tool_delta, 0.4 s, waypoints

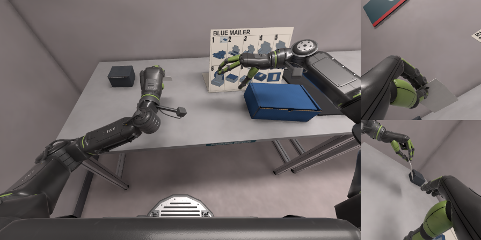R 206 322 462, -49 87 12, -84 -50 21, 96, tips 15 -10 123, 21 103 125, 4 104 125, -12 105 122, -28 103 103. L -77 305 456, 3 47 88, -1 88 -47, 0, tips 15 -41 124, 24 -51 125, 6 -51 125, -10 -43 56, -22 -42 50. Base. Head 0 52. Camera 1316, 0 79 61, 100 0 0

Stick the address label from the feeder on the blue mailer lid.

R500500500500500500499t500500500i500503499m500499500r500499500l500500500 L551508489500502501500t502486495i498509496m500507496r500501500l501501501
